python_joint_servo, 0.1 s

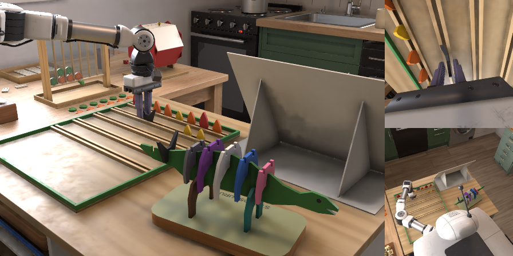R joints -39 88 101 71 89 80 63, 857 38 38, -1 0 -100, -100 9 1, 21. Torso joints 649. Base. Camera -56 -838 487, 74 56 -37, 60 -80 0
arm.servo_j([-0.678, 1.531, 1.756, 1.246, 1.549, 1.389, 1.091])
arm.gripper.move(0.021)
torso.move(0.649)
base.move(0.000, 0.000, 0.000)

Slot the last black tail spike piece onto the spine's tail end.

arm.servo_j([-0.677, 1.530, 1.756, 1.245, 1.548, 1.389, 1.092])
arm.gripper.move(0.011)
